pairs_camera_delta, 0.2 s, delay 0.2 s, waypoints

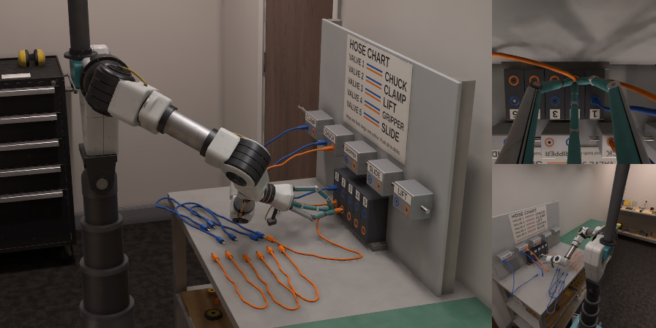R 255 136 2442, 90 24 37, -8 -74 66, 1, tips 0 -7 201, 9 7 199, -1 2 197. Base. Camera 1025, 1 -94 -34

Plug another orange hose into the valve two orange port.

position x=+18 y=-9 z=+3 rotation rx=+0.3 ry=+0.0 rz=+0.4 grip=+2 thumb thumb_x=+0 thumb_y=+2 thumb_z=-3 index index_x=-6 index_y=-4 index_z=-2 middle middle_x=-12 middle_y=+2 middle_z=+4 | base forward=+0 left=+0 turn_left=+0.0
